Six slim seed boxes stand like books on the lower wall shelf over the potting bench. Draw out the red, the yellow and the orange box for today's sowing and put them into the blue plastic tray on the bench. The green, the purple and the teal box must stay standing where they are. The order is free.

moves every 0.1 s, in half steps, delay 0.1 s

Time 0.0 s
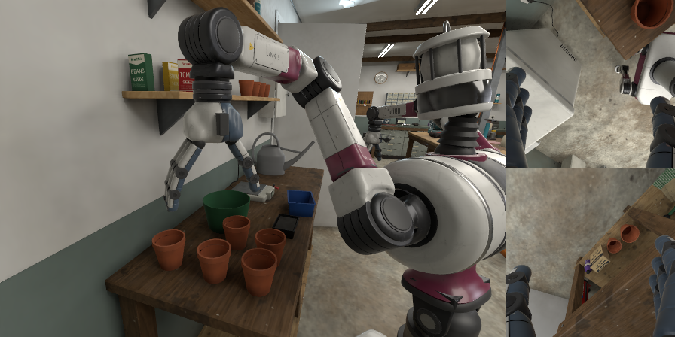C516 R655570546500600500410500456126t500425645i523574647m500574647r477574647e681507471 L487537343500600500590500544126t500576645i523426647m500426647r477426647e541490401

hold
R500494500 L501496499e510488490
R501482499e494484494 L502486496e530462471
R502468496501500501500e490472490 L502472496501500501500e545438455
R502454496e486464488 L503460494e548426446
R500448497e483464491 L503452497e545424446
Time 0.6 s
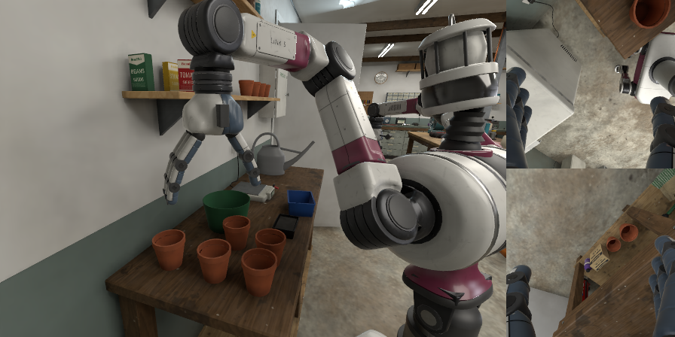C516 R655565545499600501410500456126t500425645i523574647m500574647r477574647e680504469 L487533342500600501590500544126t500576645i523426647m500426647r477426647e546483395

R499446501e482464492 L499444501e541424445
R500446503e482466495 L499444501e532430450
R501452501e485468495 L499450501e524438461
R499458501e487468498 L500456503e518444469
R499462501e490468498 L500458503e515444472
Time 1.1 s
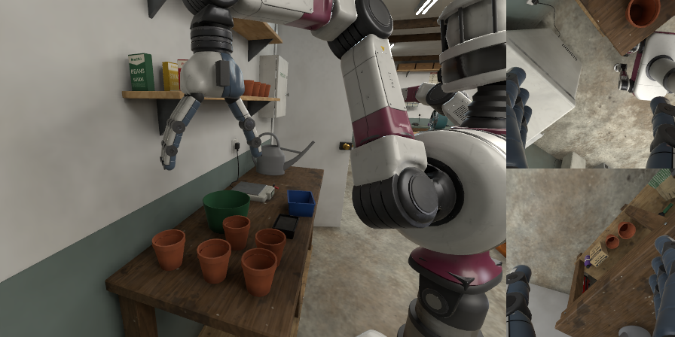C516 R655551545499600501410500456126t500425645i523574647m500574647r477574647e675495468 L488519342500600500590500544126t500576645i523426647m500426647r477426647e556464383

R499458501e489468500 L500454503e515444472
R500460500e490468501 L499456501e512446475
R500462500e492468500 L499460501e509448478
R500464503e493468501 L499462501e508450479
R500464503e494468503 L500462503e506450480
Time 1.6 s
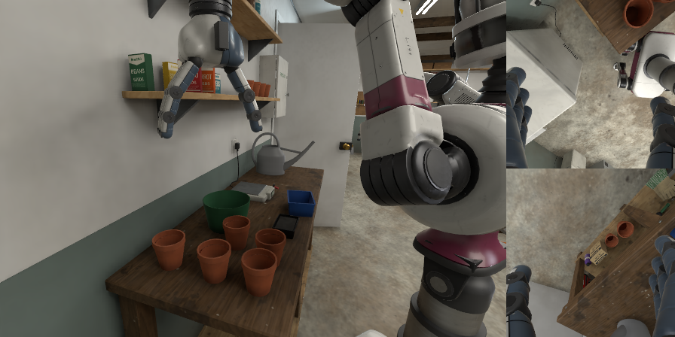C516 R655541545500600500410500456126t500425645i523574647m500574647r477574647e673487468 L487508342500600500590500544126t500576645i523426647m500426647r477426647e559450376

R500464500499500499500e496466501 L500462500e506450480
R500460500e496462501 L500458500499500499500e506448478
R499458501e494458500 L499458501e508446473
R499464501e497456500 L499464501e509446475
R500476500e501460499 L500476500e508454476
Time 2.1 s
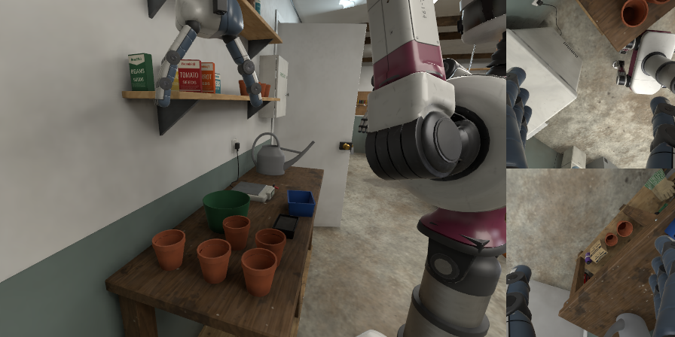C516 R655530546500600500410500456126t500425645i523574647m500574647r477574647e671475468 L487497343500600500590500544126t500576645i523426647m500426647r477426647e562433369

Re501478499 L500486500e506472478
Le506490483
hold
hold
hold
